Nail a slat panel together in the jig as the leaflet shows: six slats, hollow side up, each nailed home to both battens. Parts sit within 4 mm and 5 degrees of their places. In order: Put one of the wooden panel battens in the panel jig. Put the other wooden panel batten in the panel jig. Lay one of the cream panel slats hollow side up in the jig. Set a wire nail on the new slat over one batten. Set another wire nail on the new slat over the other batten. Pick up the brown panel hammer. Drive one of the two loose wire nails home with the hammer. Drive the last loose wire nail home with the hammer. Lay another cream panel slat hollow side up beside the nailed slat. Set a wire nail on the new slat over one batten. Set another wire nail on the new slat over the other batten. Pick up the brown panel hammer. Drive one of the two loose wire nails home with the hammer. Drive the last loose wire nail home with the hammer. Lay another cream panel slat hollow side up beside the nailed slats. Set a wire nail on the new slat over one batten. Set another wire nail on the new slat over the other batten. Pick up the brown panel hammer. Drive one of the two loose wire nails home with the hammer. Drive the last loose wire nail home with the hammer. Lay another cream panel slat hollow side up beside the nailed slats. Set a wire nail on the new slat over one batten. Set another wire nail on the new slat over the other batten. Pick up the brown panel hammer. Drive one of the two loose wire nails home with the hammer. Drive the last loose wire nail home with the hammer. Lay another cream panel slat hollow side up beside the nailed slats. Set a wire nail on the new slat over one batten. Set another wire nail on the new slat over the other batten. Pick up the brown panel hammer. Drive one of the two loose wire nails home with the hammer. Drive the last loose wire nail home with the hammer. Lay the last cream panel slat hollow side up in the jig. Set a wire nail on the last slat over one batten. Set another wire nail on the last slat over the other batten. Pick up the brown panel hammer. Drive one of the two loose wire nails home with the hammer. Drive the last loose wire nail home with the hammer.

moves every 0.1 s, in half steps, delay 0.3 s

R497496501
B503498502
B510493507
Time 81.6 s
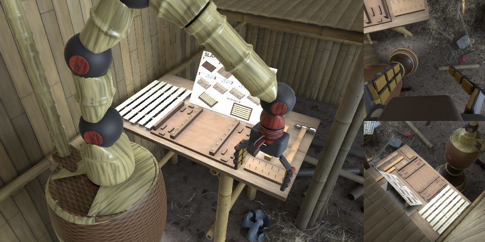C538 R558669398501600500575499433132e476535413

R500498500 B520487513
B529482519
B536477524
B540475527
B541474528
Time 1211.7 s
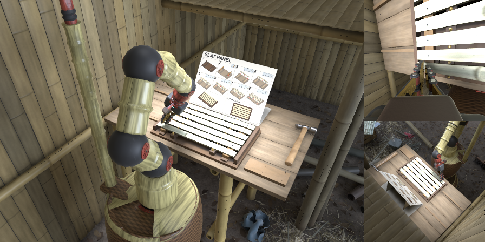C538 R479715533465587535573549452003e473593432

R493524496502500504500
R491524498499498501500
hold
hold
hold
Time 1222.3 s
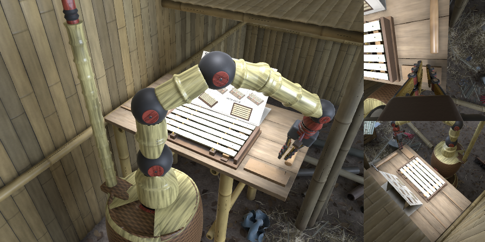C538 R605713467482596523581528448011e525602439

R492524491
R497520497
R499510499
hold
hold
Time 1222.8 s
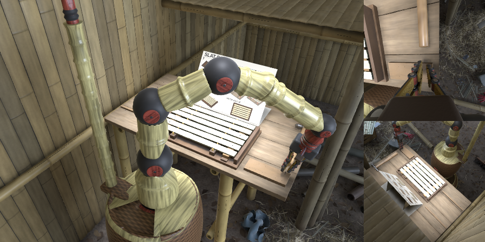C538 R607723458485596522581525447011e527604437

hold
hold
hold
hold
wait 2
R496496502
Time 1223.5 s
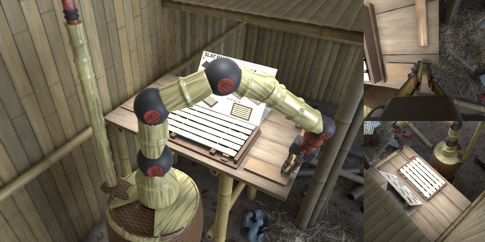C538 R607725458485597522581524447011e527605437

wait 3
R497498500500500500489
Re490522499
hold
Re493516499
hold
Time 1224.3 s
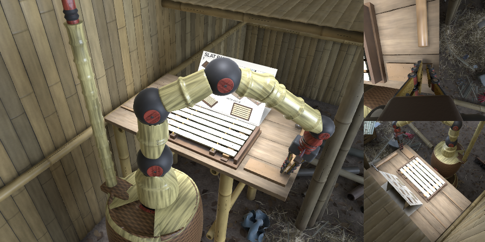C538 R607725458485597522581524447011e527605437

R499496499
hold
hold
hold
hold
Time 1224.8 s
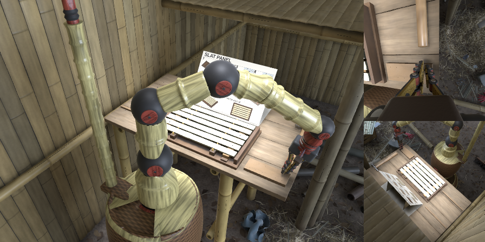C538 R607725458485597522581524447003e526607437

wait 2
R497486500
R496476499
R496462499
R493452502
R484436510
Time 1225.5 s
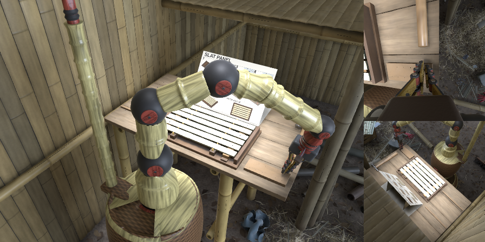C538 R607724458485597521581524447002e526606437

R464428516500498497500
R434448530498498496500
R409476543497500497500
R400496547497500497500
R400498547497500495500
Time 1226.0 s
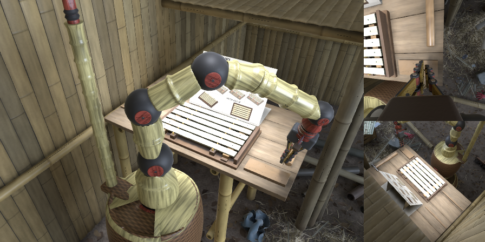C538 R603712460486597521581523447002e518600437

R400498547
R398496546497500497500
R400496547497500497500
R401496546497500497500
R405498544497500497500
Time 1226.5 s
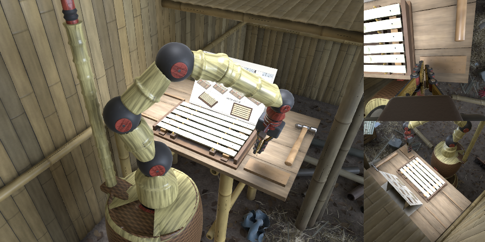C538 R576709473491598518582517446002e494593438

R416500538497498497500
R445510526
R474520512501500501500
R493516502
R499506499
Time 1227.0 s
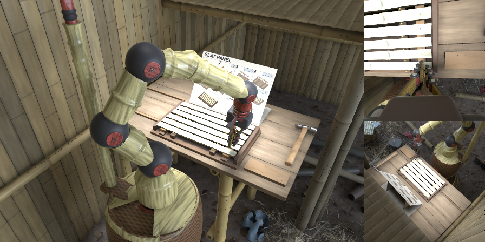C538 R552709485496599514583511446002e474591434

hold
hold
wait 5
R501498499
hold
R500498497
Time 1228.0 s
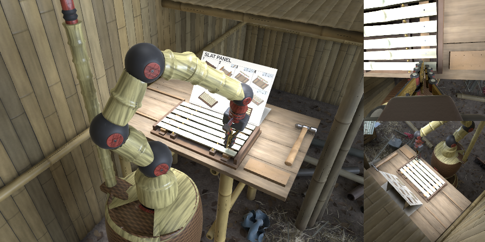C538 R550712486495599515583512446002e474592433

Re488516495
hold
hold
R499502499503500497500
R497506500502500494500
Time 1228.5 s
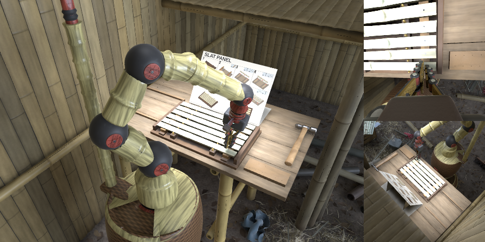C538 R550713486495599515583512446002e473592433

R496508499
R497506500
R499506499
R499506499
hold
